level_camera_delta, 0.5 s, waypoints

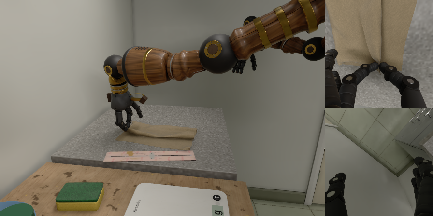R 459 186 1265, 0 100 0, -82 0 -57, 126, tips 0 -75 145, 23 74 147, 0 74 147, -23 74 147. L -137 331 804, 7 98 19, -32 21 -92, 0, tips 0 9 146, 23 -82 143, 0 -8 147, -23 -87 141. Camera 373, 0 31 95, 100 0 0

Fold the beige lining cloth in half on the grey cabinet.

R500500500 L498515499500499500512t500508499i500481488m500493499r500488491
